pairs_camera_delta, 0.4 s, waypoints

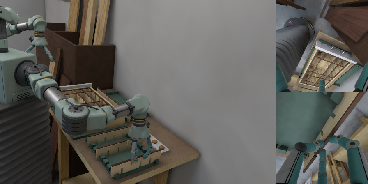R 3 283 1058, -2 97 25, 57 22 -80, 21, tips 0 -4 144, 22 14 147, -22 14 147. L -659 -225 1607, -10 93 36, 0 -37 93, 142, tips 0 109 127, 95 -55 129, -95 -55 129. Base. Camera 715, 11 -92 -37

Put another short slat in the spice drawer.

R: position x=+1 y=-13 z=-4 grip=-2 thumb thumb_x=+0 thumb_y=+16 thumb_z=-10 index index_x=-2 index_y=-14 index_z=-4 middle middle_x=+2 middle_y=-14 middle_z=-3 | L: position x=+0 y=+0 z=+0 thumb thumb_x=+0 thumb_y=+0 thumb_z=+0 index index_x=+1 index_y=-1 index_z=-1 middle middle_x=-1 middle_y=-1 middle_z=-1 | base forward=+0 left=+0 turn_left=+0.0
